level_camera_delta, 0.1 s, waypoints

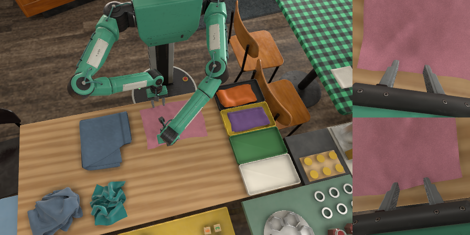R -62 1251 643, 6 97 -25, -97 0 -25, 50. L -8 1256 435, -6 97 25, 97 -1 25, 50. Base. Camera 1293, 3 91 41, 100 -3 0

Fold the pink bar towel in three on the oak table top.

R501500499 L501501499 B500500500
